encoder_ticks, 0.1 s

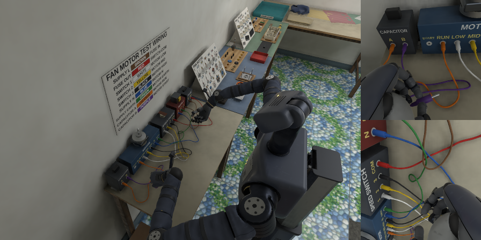R joints 38 87 -66 95 -39 38 -85, 497 -389 146, 58 81 -8, -1 -9 -100, 11, tips 17 29 106, 17 65 108, 7 44 74, -10 41 66, -21 38 59. L joints 69 33 -97 110 31 -66 118, 511 25 81, 0 -44 -90, -95 -29 14, 1, tips 18 -34 106, 19 -56 108, 7 -44 67, -10 -41 59, -21 -41 54. Torso joints 730. Camera 188 613 1166, 25 -67 -70, -93 -36 1
2485,3038,1298,3133,1607,2484,1077,11,17,29,106,17,65,108,7,44,74,-10,41,66,-21,38,59,2837,2425,947,3304,2404,1298,3395,1,18,-34,106,19,-56,108,7,-44,67,-10,-41,59,-21,-41,54,730

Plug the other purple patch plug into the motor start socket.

2486,3039,1299,3135,1606,2485,1080,11,17,28,106,17,65,108,6,43,73,-10,41,66,-21,38,59,2827,2391,966,3278,2408,1232,3470,0,18,-36,105,19,-53,106,7,-44,67,-10,-42,59,-21,-41,54,729
